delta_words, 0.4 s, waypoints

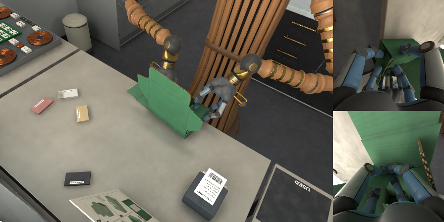R 43 851 735, -15 91 -39, 98 8 -19, 2, tips 0 -12 177, 9 -3 177, -3 9 178, -12 0 178. L 242 804 678, -55 81 -20, 28 -4 -96, 77, tips 0 55 178, 32 0 176, 1 -41 177, -36 0 177. Base. Camera 871, 7 78 63, 100 -10 0

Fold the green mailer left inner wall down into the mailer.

R left 2 down 10 away 1 tipaway 1 close 2t500518488i472503480m503470478r531500478 L right 1 down 1 near 1 tipright 1 close 2t500498500i501500501m499499501r499500501 B500500500
